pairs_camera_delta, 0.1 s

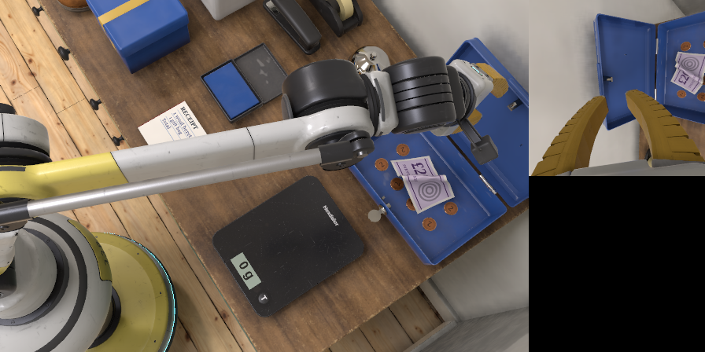R 315 -108 855, 58 -8 81, -54 71 46, 30. Camera 1022, 2 -30 -95

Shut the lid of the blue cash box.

position x=+27 y=-19 z=+8 rotation rx=+6.9 ry=-1.1 rz=+3.1 grip=-1
